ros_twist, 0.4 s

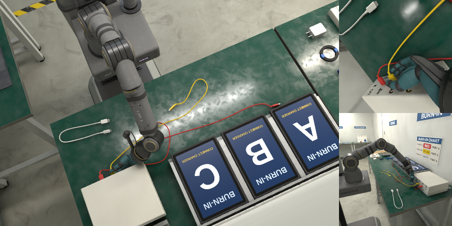R 552 -164 829, 18 -98 -9, -10 7 -99, 22, tips 15 23 104, 22 57 105, 7 57 105. Base. Camera 870 15 2081, -33 8 -94, 40 91 -7

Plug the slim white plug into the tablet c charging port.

twist: {linear: {x: -0.030, y: 0.059, z: 0.027}, angular: {x: 0.00, y: 0.00, z: 0.00}}
gripper: {position: 0.022}
thumb: {thumb_x: 0.000, thumb_y: 0.000, thumb_z: 0.000}
index: {index_x: -0.004, index_y: -0.002, index_z: 0.001}
middle: {middle_x: -0.003, middle_y: 0.000, middle_z: 0.000}
cmd_vel: {linear: {x: -0.001, y: 0.000}, angular: {z: -0.001}}
